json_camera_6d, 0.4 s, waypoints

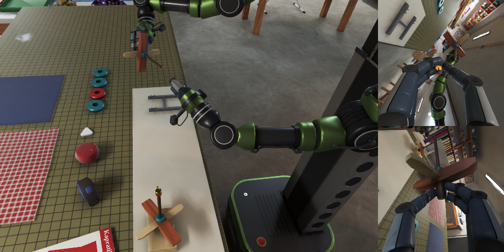R -180 -273 958, -11 76 -64, -25 -65 -72, 13, tips 0 -16 145, 12 15 145, -12 14 146. L -42 -125 836, -44 -51 74, -50 -55 -67, 1, tips 0 10 145, 12 -5 146, -12 -11 147. Base. Camera 712, 4 -72 -70
{"right": {"position": [-0.180, -0.273, 0.958], "rotation": [0.962, -0.084, -0.261, -0.252, -0.647, -0.720], "gripper": 0.013, "thumb": [0.000, -0.016, 0.145], "index": [0.012, 0.015, 0.145], "middle": [-0.012, 0.014, 0.146]}, "left": {"position": [-0.042, -0.125, 0.836], "rotation": [-0.748, 0.664, 0.011, -0.498, -0.550, -0.670], "gripper": 0.001, "thumb": [0.000, 0.010, 0.145], "index": [0.012, -0.005, 0.146], "middle": [-0.012, -0.011, 0.147]}, "base": [0.000, 0.000, 0.000]}

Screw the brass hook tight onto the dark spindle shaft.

{"right": {"position": [-0.180, -0.273, 0.958], "rotation": [0.961, -0.085, -0.262, -0.253, -0.647, -0.719], "gripper": 0.000, "thumb": [0.000, -0.001, 0.139], "index": [0.012, 0.002, 0.140], "middle": [-0.012, 0.001, 0.141]}, "left": {"position": [-0.055, -0.161, 0.824], "rotation": [-0.698, 0.704, 0.131, -0.498, -0.346, -0.795], "gripper": 0.000, "thumb": [0.000, 0.004, 0.143], "index": [0.012, -0.003, 0.145], "middle": [-0.012, -0.003, 0.143]}, "base": [0.000, 0.000, 0.000]}
